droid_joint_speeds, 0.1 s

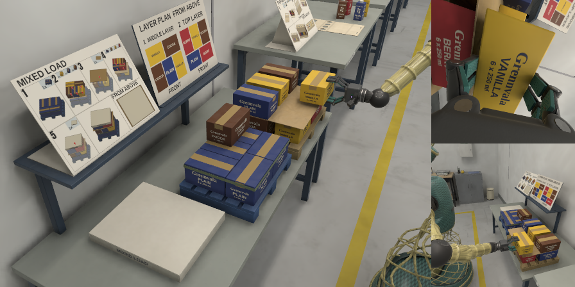R joints 94 59 46 118 -43 59 42, 782 -271 219, 97 23 -4, 4 1 100, 92. Torso joints 601. Base. Camera 65 1311 1040, 55 -61 -56, -74 -67 0

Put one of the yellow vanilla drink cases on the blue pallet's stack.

[0.06, 0.03, 0.00, 0.05, 0.05, -0.03, -0.04, 0.40, 0.000, 0.000, 0.000, 0.00]
